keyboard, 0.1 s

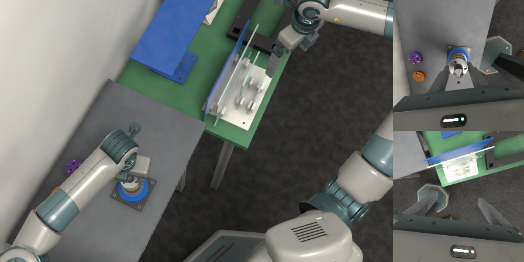R 314 1073 648, 0 100 0, 76 0 66, 128. L -130 1242 337, 0 100 -1, 98 -1 -18, 57. Base. Camera 1373, 5 93 37, 100 -5 0

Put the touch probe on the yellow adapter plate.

L> f2 x11
